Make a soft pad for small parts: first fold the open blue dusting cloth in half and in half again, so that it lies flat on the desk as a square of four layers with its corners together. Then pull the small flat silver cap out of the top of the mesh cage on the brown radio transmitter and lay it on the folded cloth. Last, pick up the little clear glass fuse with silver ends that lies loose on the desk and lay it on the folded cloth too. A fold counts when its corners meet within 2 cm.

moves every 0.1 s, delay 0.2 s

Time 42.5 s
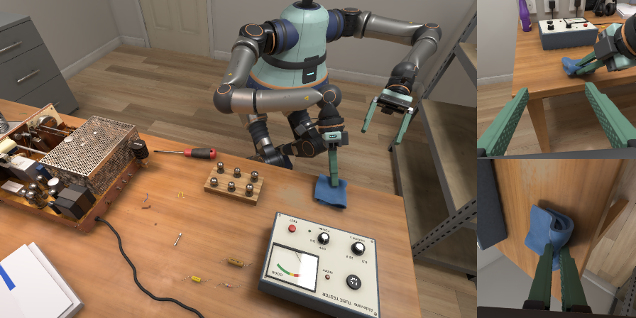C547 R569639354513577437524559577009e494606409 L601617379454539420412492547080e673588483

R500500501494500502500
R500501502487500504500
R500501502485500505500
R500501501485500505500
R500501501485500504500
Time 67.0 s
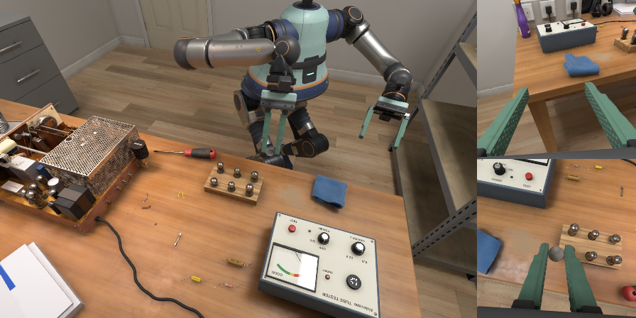C547 R525612358490582444402500519022e468578422 L601621379453534418413500550080e664625485

R555512495499493499500
R547516494500494499500
R537519493500496500500
R525521492
R515519492
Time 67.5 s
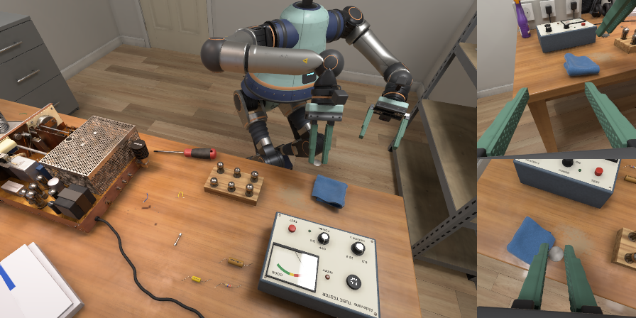C547 R555619355497582443400500505022e489574412 L601621379453534418413500550080e664625485

R506512495
R501504498
hold
hold
R500500500
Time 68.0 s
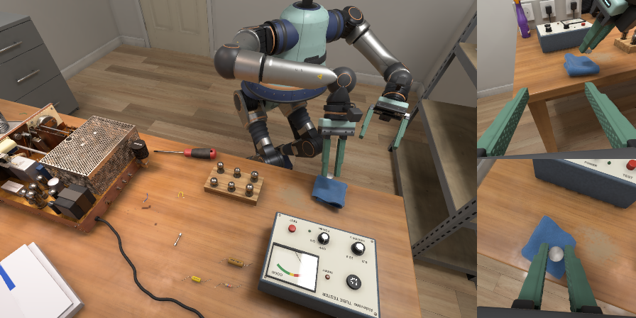C547 R563627352498582443400500504022e496577409 L601621379453534418414500550080e664625485

hold
R500503497
R500510492
R499515490
R499516490
R500514493
R500512497
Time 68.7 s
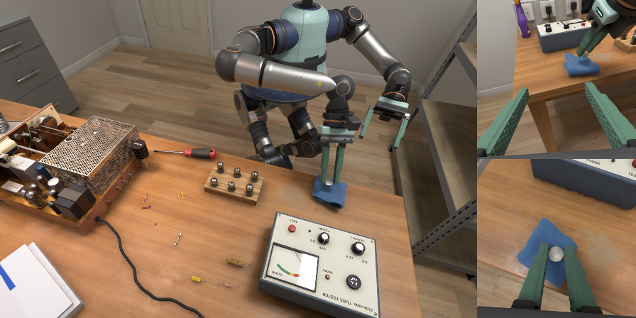C547 R562632349498582443400500504022e497579408 L601621379453534418414500550080e664625485

R500508499
hold
R500501500500500499510
hold
hold
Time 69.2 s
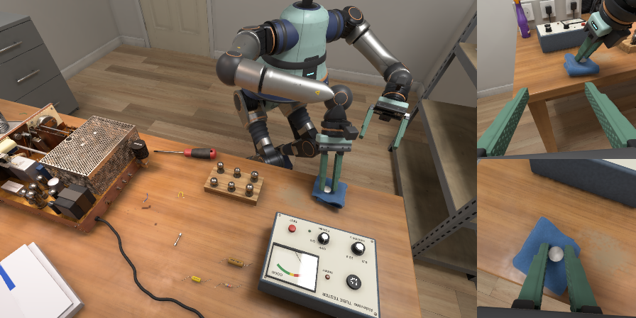C547 R562636347498582443400500504022e497581408 L601621379453534418414500550080e664625485

hold
R500499500
R500497500
R500495500
R500494500
R500491500e501493501
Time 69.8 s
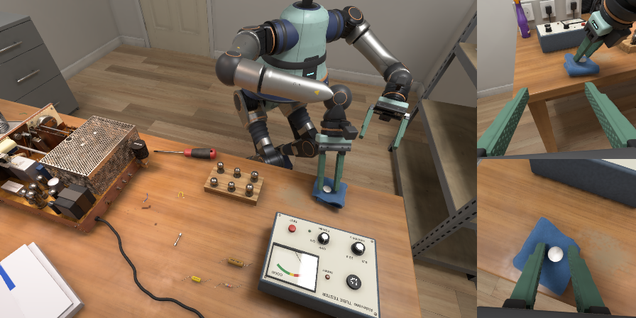C547 R562636347499582443400501504032e497581408 L601621379453534418414500550080e664625485

R500487500
R500488500
R500494501
hold
hold
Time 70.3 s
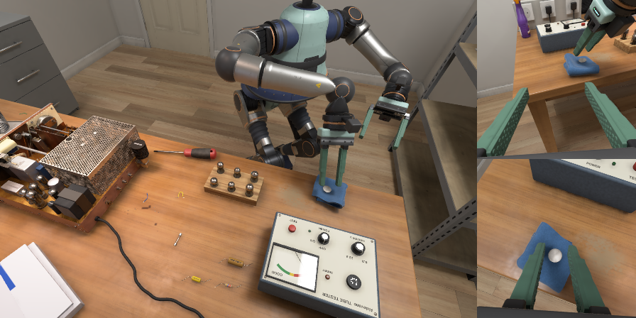C547 R562631347499582443400501504032e497578408 L601621379453534418414500550080e664625485

hold
R493491500
R486481500
R477473500
R468470498
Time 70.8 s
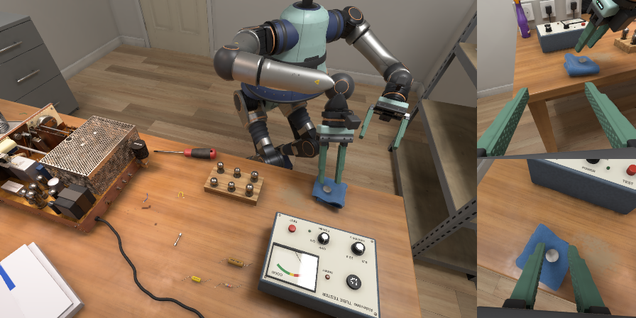C547 R560627347499582443400501504032e496578409 L601621378453534419414500550080e664625485

R457476493500502501500
R449486488500503501500
R445493485500504500500e470502514
R443496484500505500500
R443497483500505500500
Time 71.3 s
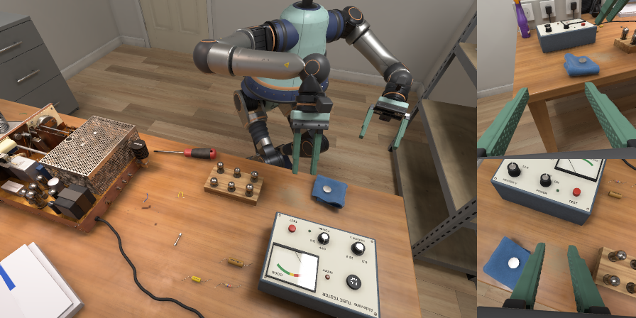C547 R538616344497582443400501507032e482576414 L601621379453534419414500550080e664625485

R443498483500504500500
R445500483500504501500
R445504483500505501500
R449510484500505500500
R453514485500505500500
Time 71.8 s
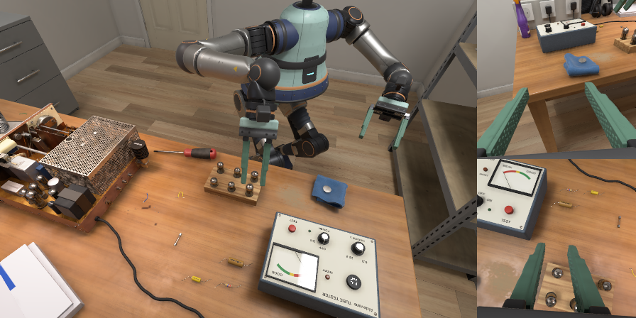C547 R507615335492582444401500515032e468580422 L601621379453534419414500550080e664625485

R455517485500505501500
R457520485499505501500e495503504
R458521486499505500500
R458520486500505500500
R466518489500504500500
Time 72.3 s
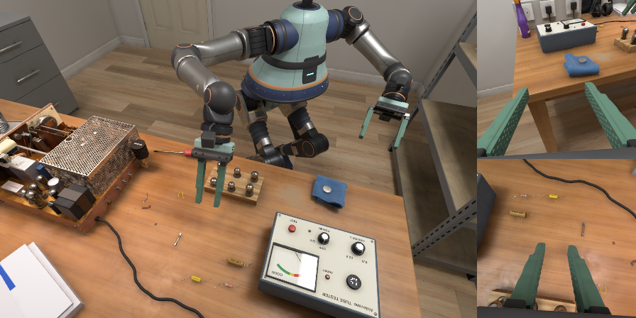C547 R481624327486582444403500524032e463584425 L601621379453534419414500550080e664625485

R477512492
R487506496499501501500
hold
hold
hold
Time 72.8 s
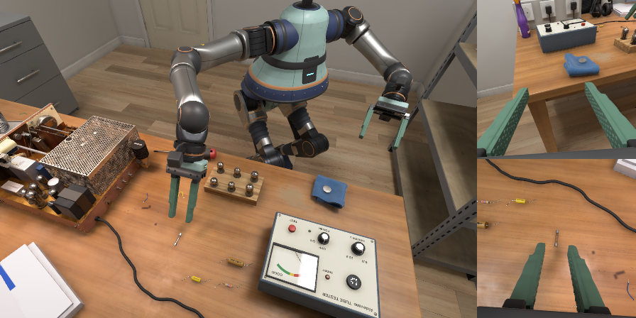C547 R468631322483582445404500529032e463586425 L601621379453534418414500550080e664625485

R498505493500501500495
R496512485500502499492
R496517482501502499500
R496517483500502500500
R496516486
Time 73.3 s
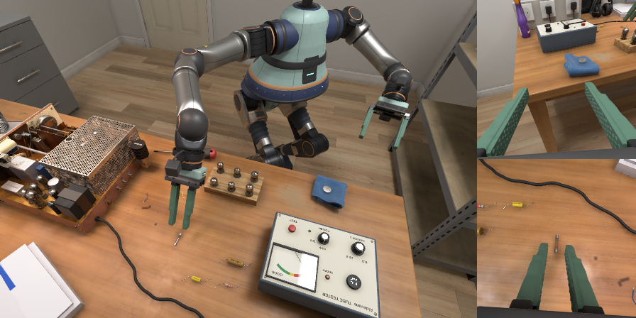C547 R466634318482582446405500531024e466586423 L601621378453534418414500550080e664625485

R497514491500501500500
R499508496
hold
hold
R499501500
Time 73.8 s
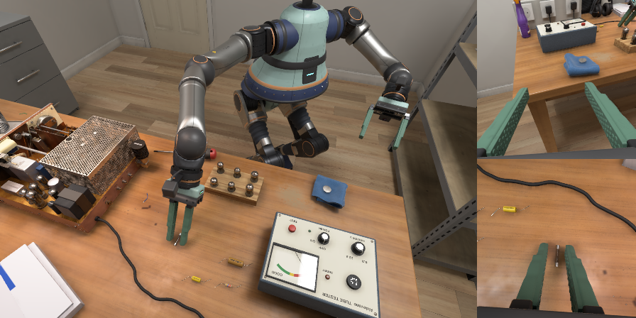C547 R465641313481582446406500533024e474589417 L601621379453534418414500550080e664625485

R499503500
R500504500
R500505500
R500505500
R500506500
R500501500
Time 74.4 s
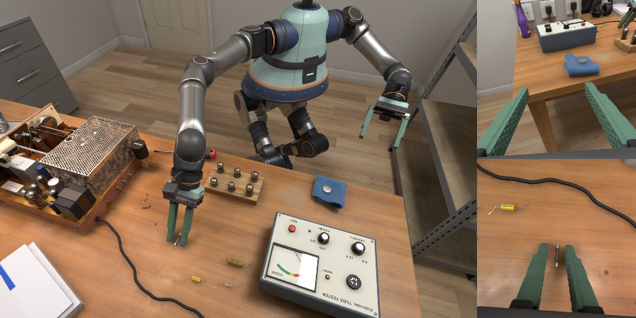C547 R465642313481582446406500533024e474589417 L601621379453534418414500550080e664625485

hold
hold
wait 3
R500500500
R500500500500500500496
hold
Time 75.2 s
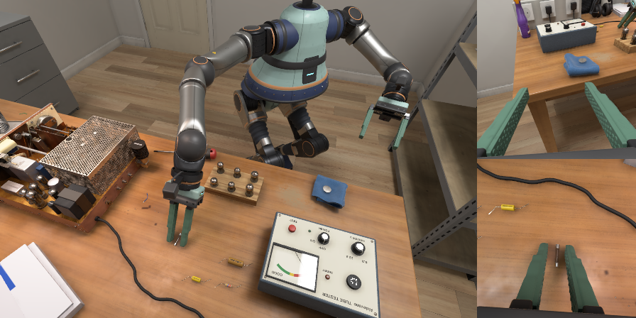C547 R465642313481582446406500533024e474589417 L601621379453534418414500550080e664625485

R501500499500499500496
hold
R500500500500500500496
hold
R500500500500500500497
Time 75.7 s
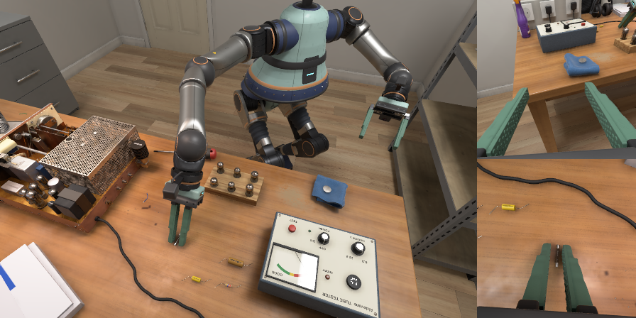C547 R465642313481582446405500532012e474589417 L601621379453534418414500550080e664625485

R500500500
R500500500500500499497
hold
hold
hold
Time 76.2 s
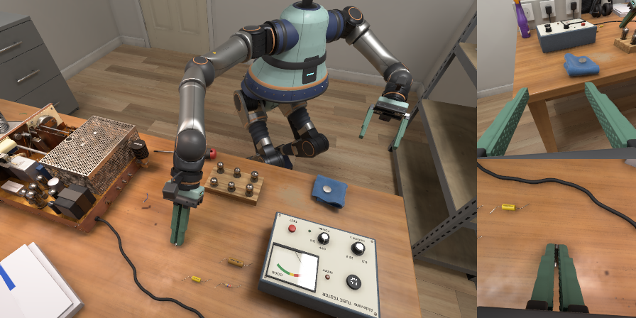C547 R465642313482582446405500532005e474589417 L601621379453534418414500550080e664625485

hold
R500500500500500501506
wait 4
R501490502
R503480505
R507471510
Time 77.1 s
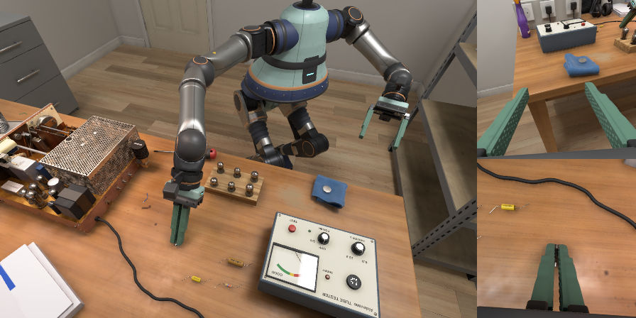C547 R465642313481582446405500532005e474589417 L601621379453534418414500550080e664625485

R513466515
R518462519
R525462520
R537469520500498500500
R548477520500496500500e498491504
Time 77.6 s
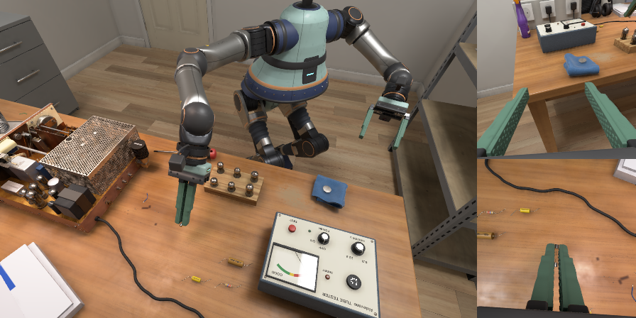C547 R471626319481582446405500532005e467585422 L601621379453534419414500550080e664625485

R555485519501494500500
R558490517501494499500
R559494516501494499500
R559495517500494500500
R560497518500493500500e517490490
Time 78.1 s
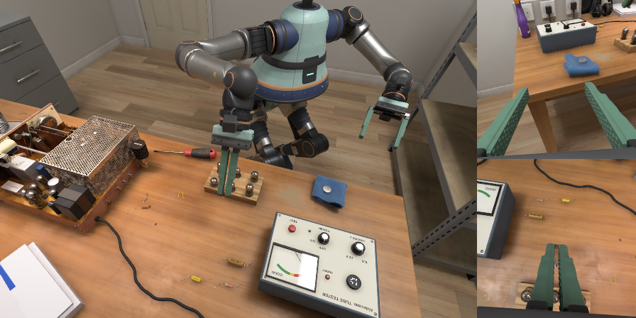C547 R497614330486582444403500525005e468580422 L601621379453534419414500550080e664625485

R559498519500494500500
R556501521501495500500
R553504521501495499500
R552506522500495499500
R553507523500496500500e526493490
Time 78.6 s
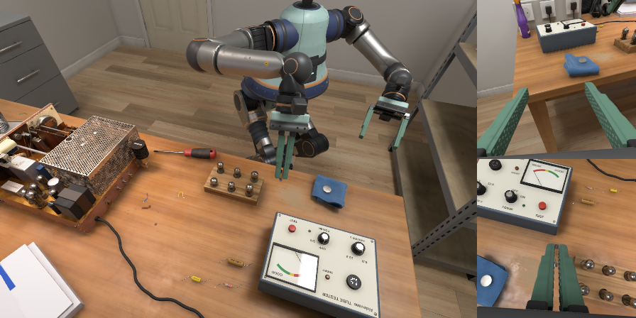C547 R529613340492582443401500514005e478576416 L601621379453534418414500550080e664625485

R553509523500496500500e530492490
R550510521500496500500e531495491
R544515515500497500500
R536519507500498500500
R524521498
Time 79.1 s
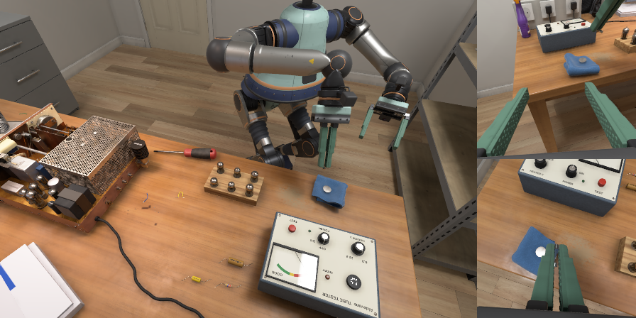C547 R558617352497582443400500506005e493573411 L601621379453534418414500550080e664625485

R515520494500499499500
R507512495
hold
R500500500
hold
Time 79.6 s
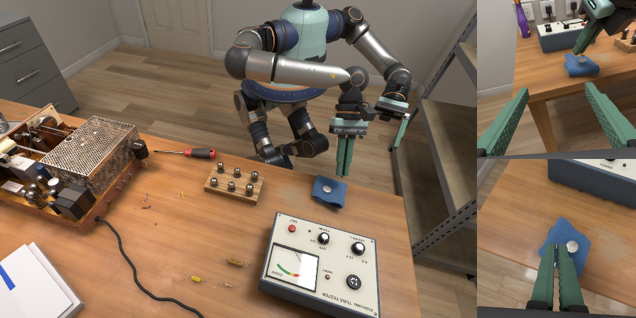C547 R570627352498582443400501504005e503576408 L601621378453534418414500550080e664625485

R500501499
R500505496
R500510492
R500513490
R500513490
R500512492
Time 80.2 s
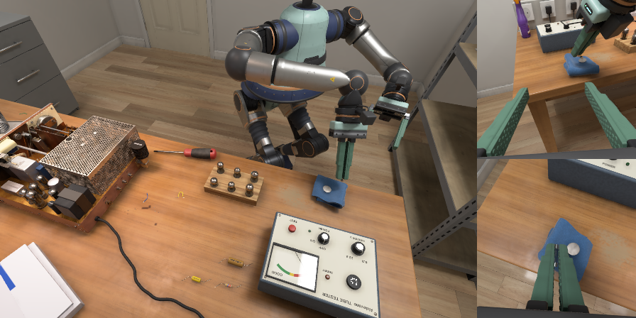C547 R570629350498582443400501504005e503578407 L601621379453534418414500550080e664625485

R500511495
R500509498
R500508499
R500505499
R500502500500500500510
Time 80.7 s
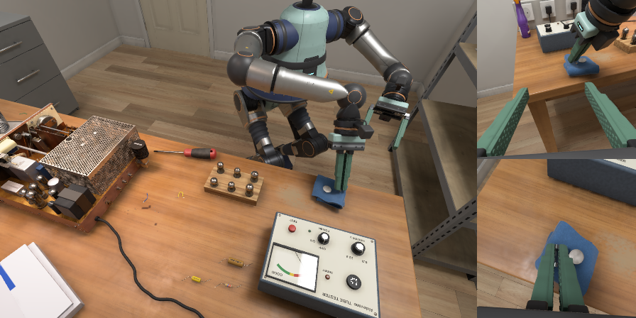C547 R570635347498582443400501504005e504581406 L601621379453534418414500550080e664625485

R500500501500500500508
hold
hold
hold
R500498499
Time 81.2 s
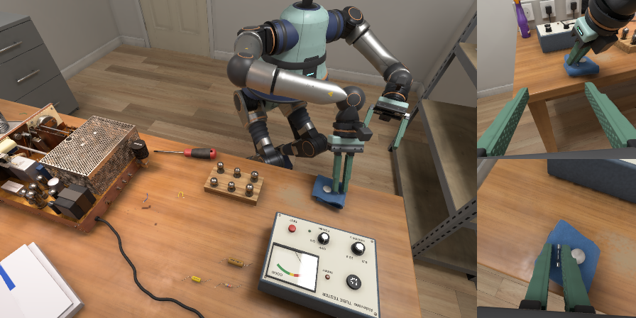C547 R570637347498582442400501504013e504581406 L601621379453534418414500550080e664625485

R500497499
R500495500
R500492501
R500488500
R500487500
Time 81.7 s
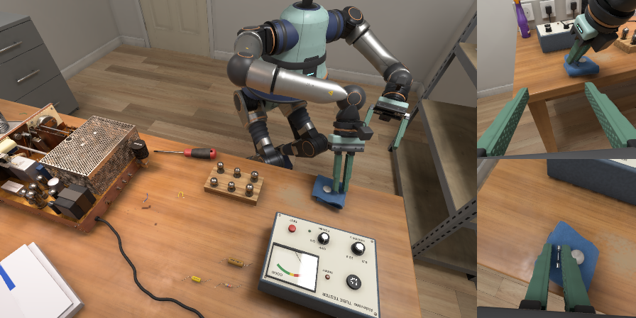C547 R570635346498582443400501504013e504581406 L601621379453534418414500550080e664625485

R500491500e501493501
hold
hold
hold
hold
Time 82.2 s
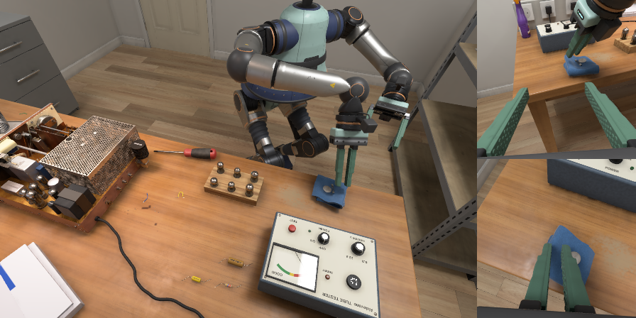C547 R570630347498582442400501504013e504578407 L601621379453534418414500550080e664625485

R499491504
R497481509500500500508
R493474516
R489472523501500500533
R484473531
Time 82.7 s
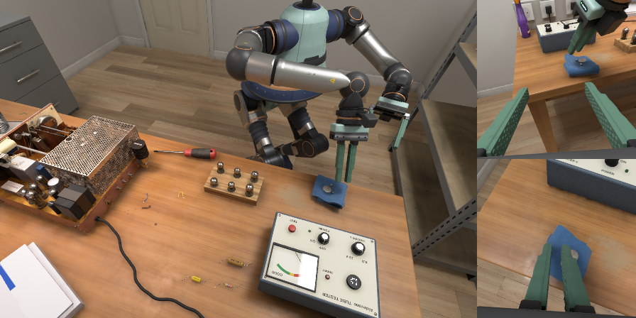C547 R570626348498582442400501504013e503577407 L601621379453534419414500550080e664625485

R481477536500500501539
R479479537e476489510
R480481535500500500532e478489511
R483485529
R488489521
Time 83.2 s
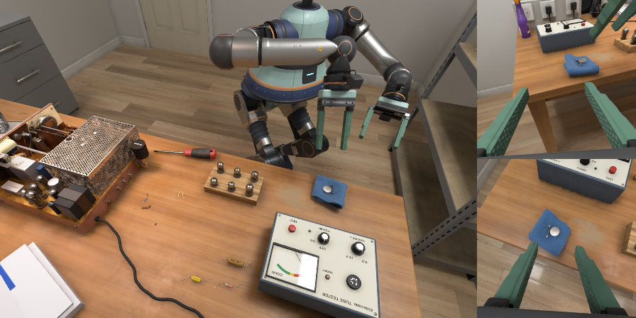C547 R561613365498582442400500503057e492571412 L601621379453534419414500550080e664625485

R494494511
hold
hold
hold
hold
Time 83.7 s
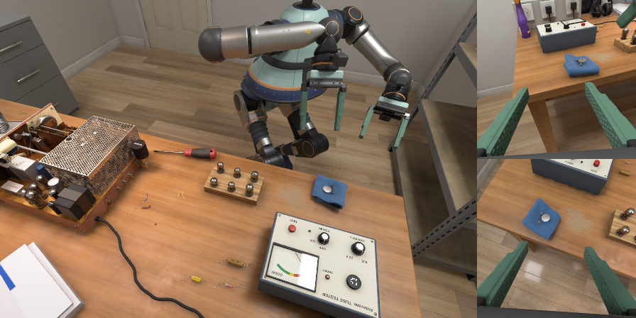C547 R556607375499582442400501503080e486569415 L601621379453534419414500550080e664625485

hold
hold
hold
hold
hold
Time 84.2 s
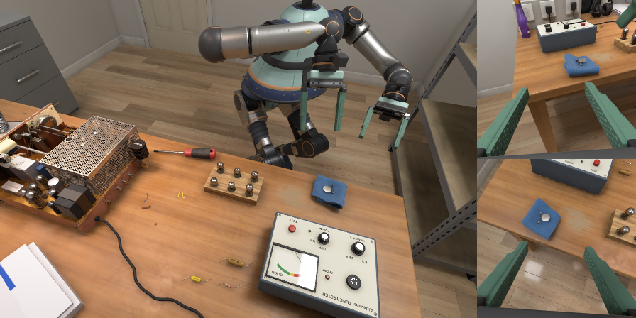C547 R556608375499582443400501503080e486569415 L601621379453534418414500550080e664625485

hold
hold
hold
hold
hold
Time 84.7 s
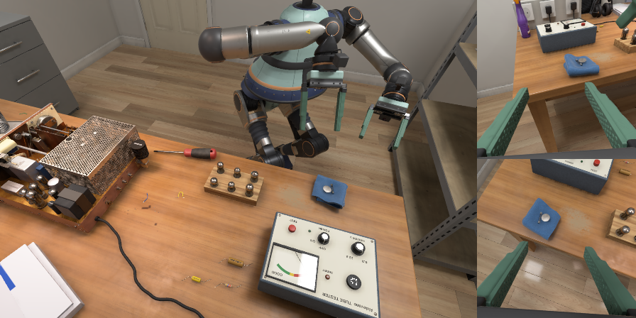C547 R556608375499582443400501503080e486569415 L601621379453534418414500550080e664625485

done
